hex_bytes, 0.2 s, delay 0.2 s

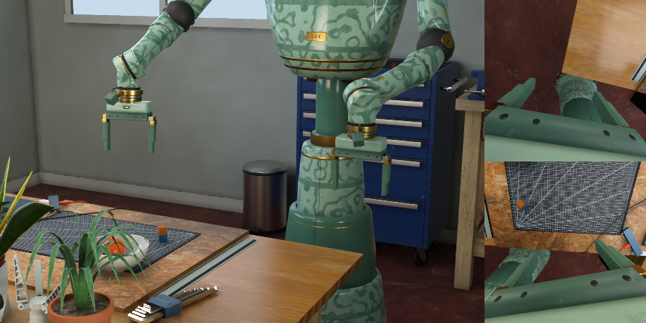R -298 449 1974, -3 100 -8, -98 -2 18, 110. L 274 498 1753, 0 100 0, -89 0 45, 110. Camera 670, 0 24 97, 100 0 0

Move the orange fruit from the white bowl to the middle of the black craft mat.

8067F980280080080000080B7F8800800800800000
